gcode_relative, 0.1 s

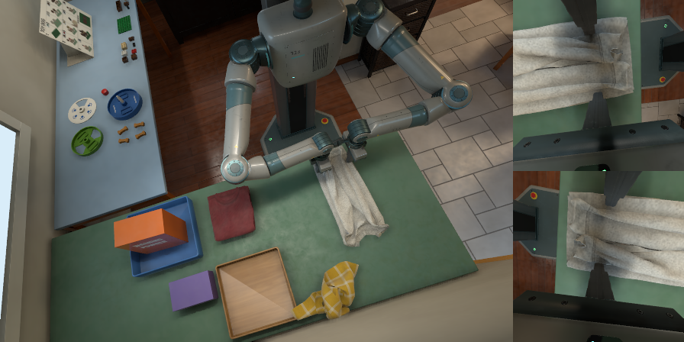R 447 -67 20, 0 -1 -100, 100 2 0, 0. L 447 80 20, 1 0 -100, -100 -2 -1, 0. Base. Camera 898 -292 1244, -40 -4 -91, 27 95 -16

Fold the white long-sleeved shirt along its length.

T1 G91 G1 X0.3 Y-0.1 Z-0.8
T2 G91 G1 X0.0 Y0.0 Z-0.9 A0.0 B0.0 C0.0 S0.1
